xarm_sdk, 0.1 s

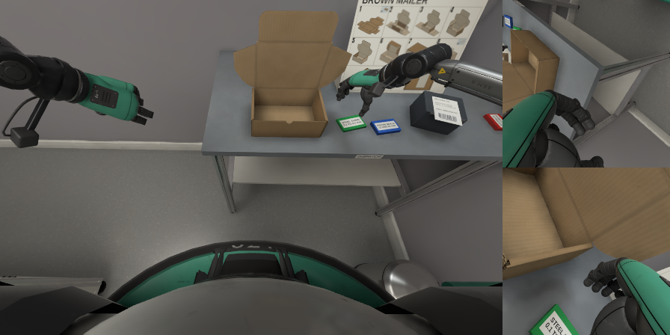R 570 -321 89, 7 -14 -99, 85 53 -2, 74, tips 15 2 124, 21 91 125, 4 92 125, -13 92 121, -27 93 108. L 445 307 173, 60 33 -73, 1 91 41, 34, tips 15 -22 124, 24 -71 125, 6 -72 125, -10 -40 66, -22 -40 59. Base. Head 0 57. Camera 91 0 515, 50 0 -87, 0 -100 0
right.set_servo_cartesian([570.0, -321.5, 89.3, -178.9, 9.0, 122.4])
right.set_gripper_position(655)
right.move_thumb(15.0, 2.5, 124.5)
right.move_index(20.7, 91.4, 125.0)
right.move_middle(4.1, 91.5, 125.2)
right.move_ring(-12.6, 92.1, 121.5)
right.move_little(-27.4, 93.1, 107.8)
left.set_servo_cartesian([445.2, 306.7, 173.5, 150.3, 33.1, 162.2])
left.set_gripper_position(303)
left.move_thumb(15.1, -22.1, 124.2)
left.move_index(24.1, -71.0, 125.1)
left.move_middle(6.1, -71.7, 124.8)
left.move_ring(-9.9, -40.0, 66.3)
left.move_little(-21.6, -39.6, 59.1)
base.move(0.0, 0.0, 0.0)
head.move(0.1, 57.2)

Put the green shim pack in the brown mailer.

right.set_servo_cartesian([567.9, -328.1, 86.9, -179.2, 7.4, 118.9])
right.set_gripper_position(661)
right.move_thumb(15.0, 1.8, 123.7)
right.move_middle(4.1, 91.7, 125.2)
right.move_ring(-12.6, 91.9, 121.5)
right.move_little(-27.3, 93.2, 108.0)
left.set_servo_cartesian([444.6, 306.9, 173.4, 150.3, 33.0, 162.3])
left.set_gripper_position(305)
left.move_thumb(15.3, -22.0, 123.8)
left.move_index(24.2, -71.1, 125.1)
left.move_middle(6.3, -71.9, 125.5)
left.move_ring(-9.9, -40.1, 66.5)
left.move_little(-21.4, -39.6, 59.1)
base.move(0.0, 0.1, 0.0)
